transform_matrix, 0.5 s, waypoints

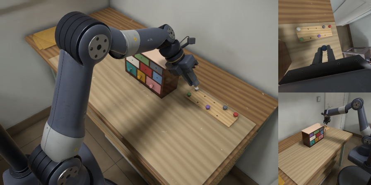R 613 47 182, 41 -46 -78, 17 -81 57, 18. Base. Camera 116 -354 747, 37 59 -72, 85 -52 1
matrix: 0.894 0.170 0.415 0.613 0.367 -0.807 -0.462 0.047 0.256 0.565 -0.784 0.182; gripper: 0.018
base: 0.000 0.000 0.000

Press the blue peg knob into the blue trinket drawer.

matrix: 0.506 0.558 0.658 0.514 0.827 -0.097 -0.554 0.061 -0.245 0.824 -0.510 0.223; gripper: 0.000
